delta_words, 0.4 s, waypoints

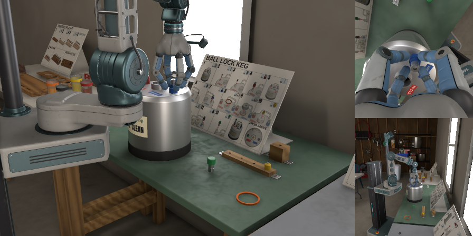R -11 310 1172, 0 100 0, -93 0 -36, 33, tips 0 -25 157, 25 0 157, 0 26 157, -25 0 157. Base. Camera 554, 0 34 94, 100 -1 0

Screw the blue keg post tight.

R right 0 ccw 21 close 12t500507500i499500500m500493500r507500500
